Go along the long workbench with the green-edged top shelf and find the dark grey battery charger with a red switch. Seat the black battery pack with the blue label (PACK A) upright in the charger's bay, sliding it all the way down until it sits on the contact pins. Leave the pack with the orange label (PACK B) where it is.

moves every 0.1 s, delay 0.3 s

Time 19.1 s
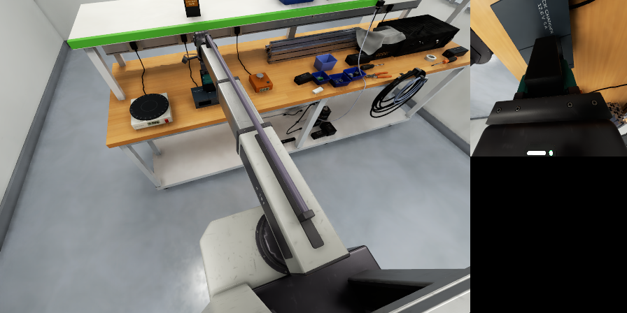C558 R468650473500600501477499597038e476601449

R503500503
R502500502500499500500
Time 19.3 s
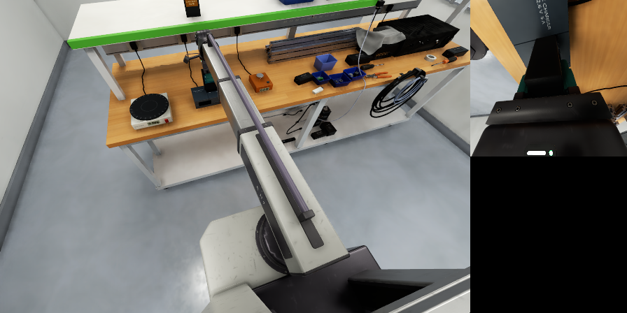C558 R469650474500600501473499596038e477601450

hold
hold
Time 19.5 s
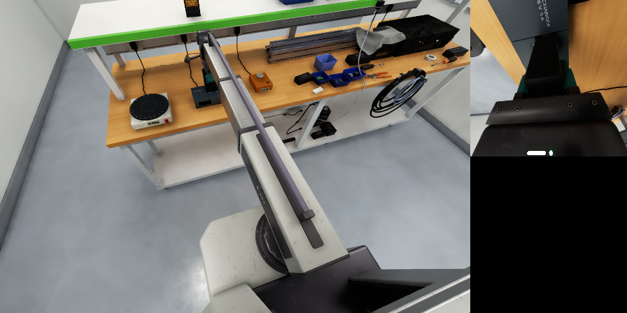C558 R470650475500600501471499596038e478601451

hold
hold
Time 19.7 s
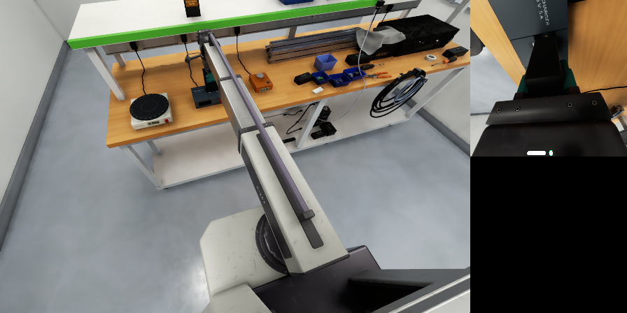C558 R470650475500600501470499595038e478601451

R500500499
hold
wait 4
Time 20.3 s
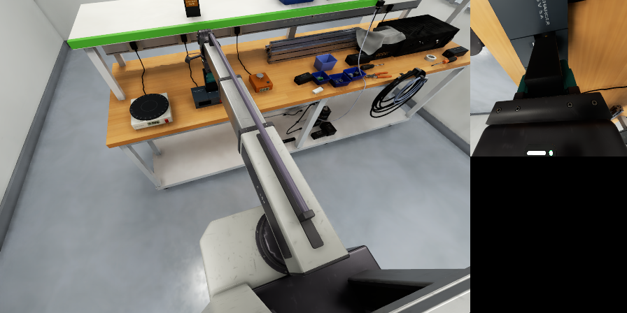C558 R470650475500600501470499595038e478601451

hold
R500501500
R500502500
R500503500
R500503499
R500504499
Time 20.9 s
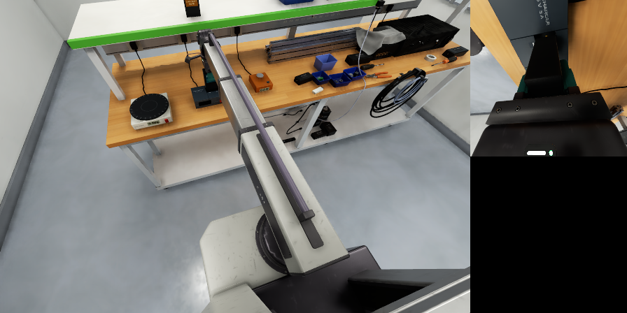C558 R470650475500600501470499595038e478601451

R500504500
R500504500e500506500
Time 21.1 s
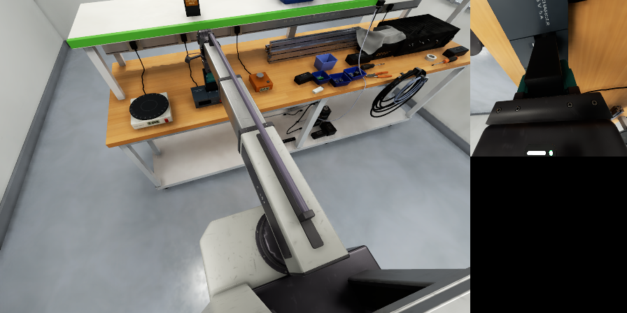C558 R470650475500600501470499595038e478601451

R501504500e500506500
R501505500e500506500
